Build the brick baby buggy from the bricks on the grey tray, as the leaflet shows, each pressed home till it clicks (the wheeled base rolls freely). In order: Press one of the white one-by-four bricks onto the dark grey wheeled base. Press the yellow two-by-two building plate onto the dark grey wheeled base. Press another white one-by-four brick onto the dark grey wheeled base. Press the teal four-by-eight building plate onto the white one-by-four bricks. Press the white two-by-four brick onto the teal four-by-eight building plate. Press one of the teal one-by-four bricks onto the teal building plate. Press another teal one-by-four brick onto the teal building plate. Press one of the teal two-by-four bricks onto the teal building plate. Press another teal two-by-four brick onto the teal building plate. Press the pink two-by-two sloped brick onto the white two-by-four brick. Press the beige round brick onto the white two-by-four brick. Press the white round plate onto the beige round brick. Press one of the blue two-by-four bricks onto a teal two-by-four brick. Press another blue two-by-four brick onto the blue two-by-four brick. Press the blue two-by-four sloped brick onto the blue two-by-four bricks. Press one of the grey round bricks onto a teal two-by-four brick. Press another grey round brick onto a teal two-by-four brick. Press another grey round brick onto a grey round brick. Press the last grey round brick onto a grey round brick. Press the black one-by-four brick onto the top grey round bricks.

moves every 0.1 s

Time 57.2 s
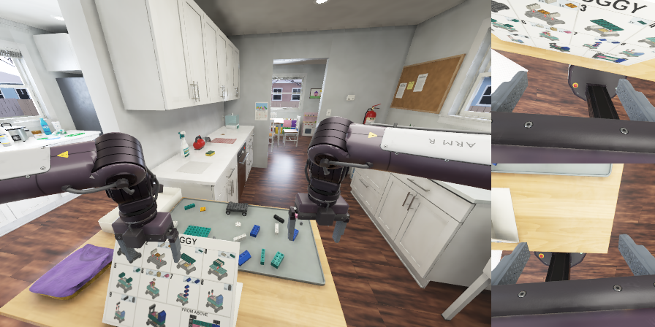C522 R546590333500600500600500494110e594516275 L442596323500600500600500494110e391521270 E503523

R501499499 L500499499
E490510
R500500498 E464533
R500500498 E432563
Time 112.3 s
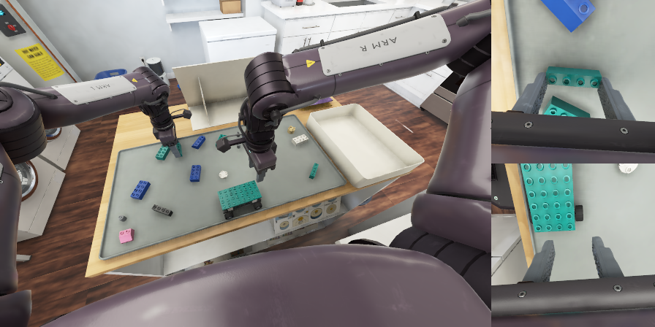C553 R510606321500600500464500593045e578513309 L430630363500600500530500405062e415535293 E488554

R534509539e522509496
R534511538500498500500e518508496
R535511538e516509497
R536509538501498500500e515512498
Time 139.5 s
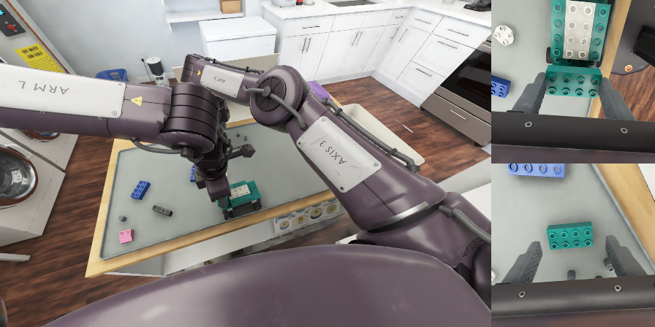C553 R475621377500600500526500596078e517541312 L482609302500600500533500406062e414515285 E488554

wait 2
L501499499
hold
R503500497
R504500495
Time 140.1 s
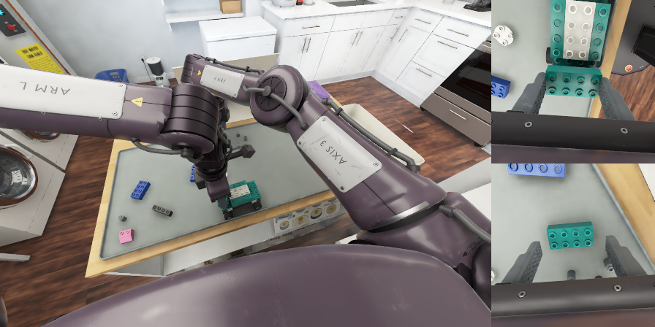C553 R475621376500600500526500597078e517541312 L482609303500600500533500406062e414516285 E488554

hold
hold
hold
R501509497 L502505499
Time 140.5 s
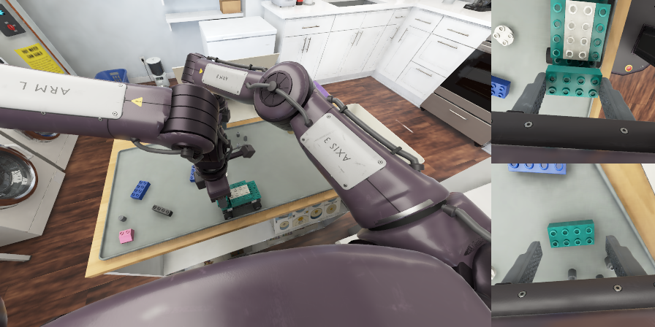C553 R475621376500600500526500597078e519540313 L482609303500600500533500405062e414516285 E488554

R500518496 L503511499
R501520496 L504511500
R501515497 L505507501
R501507498 L504506500
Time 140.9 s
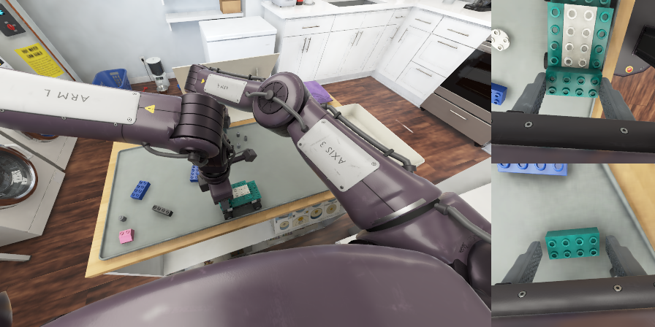C553 R475629375500600500526500597078e518544313 L484613303500600500533500405062e416518287 E488554

L503506499
R502499497 L502504498
hold
hold
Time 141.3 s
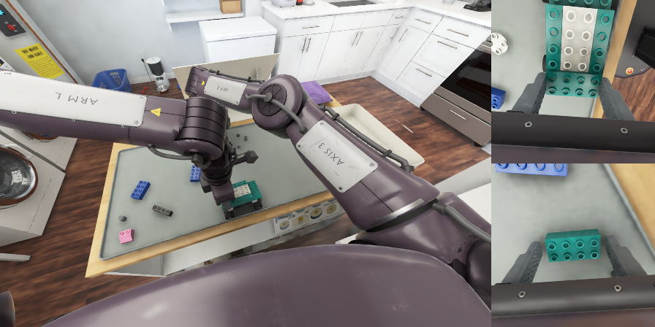C553 R475630376500600500526500597078e518545313 L484615303500600500533500405062e417519288 E488554

hold
hold
R501499497500499500460 L500506498
R501499497500499500460 L500511498
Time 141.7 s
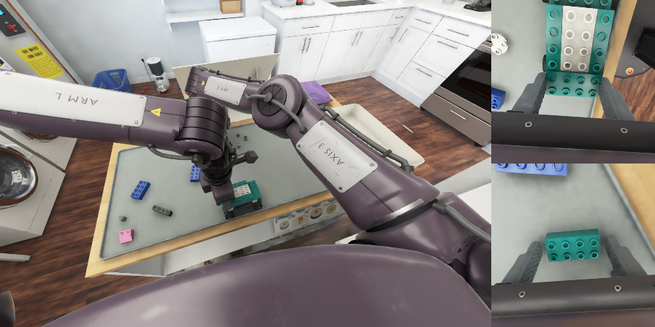C553 R475630376500600500525500597078e518545313 L485615303500600501533500405062e417519288 E488554

R502499498500500500460 L500514498
L500515498
L499516498
R501501498500500500460 L498515497
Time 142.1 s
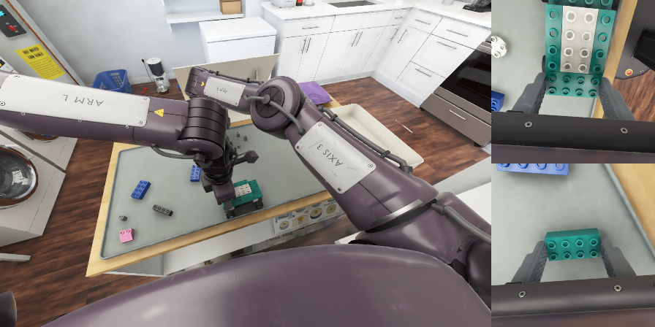C553 R475630376500600500525500597063e517545314 L485616304501600500533500406062e417520290 E488554

R501501499500500500490 L497512497
R501501499500500501490 L498509497
R501501499500500501490
L499508498
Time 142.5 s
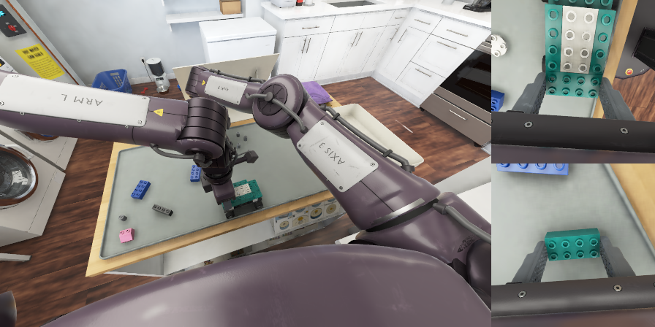C553 R475629376500600500526500597062e518545314 L485616304501600500533500406062e417520289 E488554

hold
hold
hold
hold
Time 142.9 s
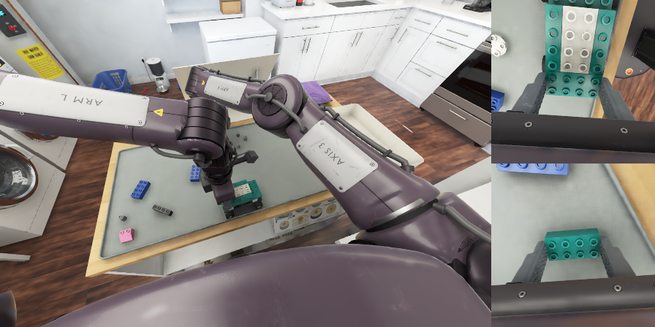C553 R475629376500600500526500597062e518545314 L485616304501600500533500406062e417520289 E488554

L499508498500500501516
hold
hold
hold
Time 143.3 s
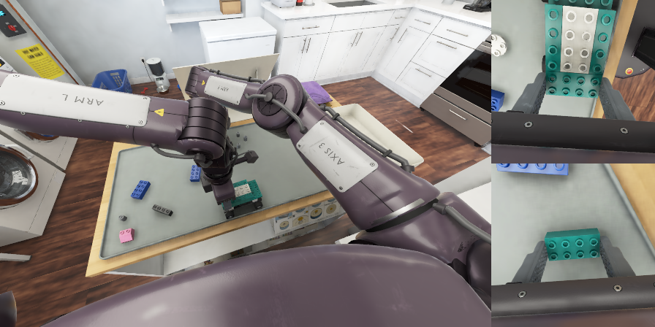C553 R475629376500600500526500597062e518545314 L484616304500600500533500406068e417520290 E488554

hold
L501500499
R504497495500500500500 L501492499
R508489488 L500480499
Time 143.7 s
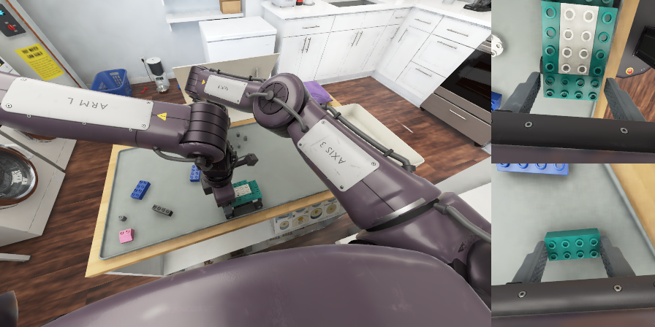C553 R475629375500600500526500597062e519544314 L485617303500600500533500406078e418520289 E488554

R513482478500498500500 L494470497500503500468e490482487
R518478467500494500500 L485466493500509500500e484473477
R521478461500491501500 L474472489500513500500e477473470
R522480458499490500500e544476503 L463487486500514500500e469486470
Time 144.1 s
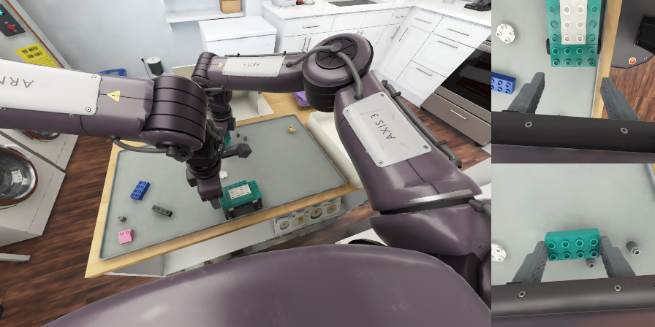C553 R482620363500600501518499598062e541531319 L477604301500600500521500402061e410510279 E488554

R522482458499490499500e536474497 L456501485500515500500
R522483458499490499500e533473493 L454510486500515500500
R522482458499490500500e532480493 L455514486500515500500
R523482456498490500500e531484492 L456515485500515501500
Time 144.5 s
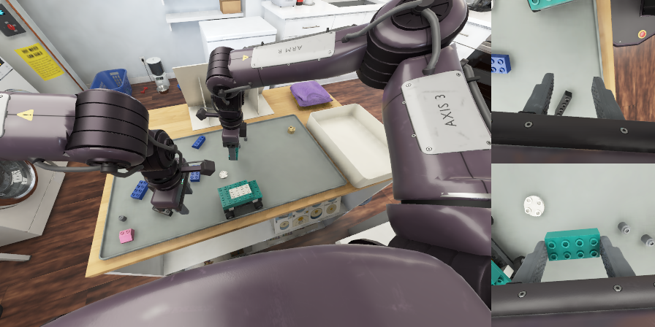C553 R490613347500600501505499600062e558520317 L460606296501600500501500400046e394512266 E488554

R524483456499490499500e529486491 L457515485500514501500
R525484456499490499500e526480486 L456514485500514501500
R524485456499491499500e525480484 L455513485500515501500
R524486456499491499500e525487486 L454514485500515501500
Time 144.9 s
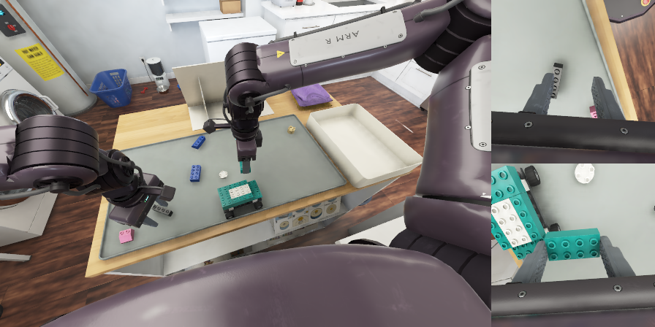C553 R501605326499600501488499599062e571512311 L438613289500600500476500403046e379520250 E488554

R522491460499490499500e522494490 L455514486500515501500e476533457
R518500468499490499500e516499494 L456513485500515501500e480536456
R512507477498490500500e509502498 L460512486500512501500e487533459
R506512488499490500500 L468509490500506501500e493525469
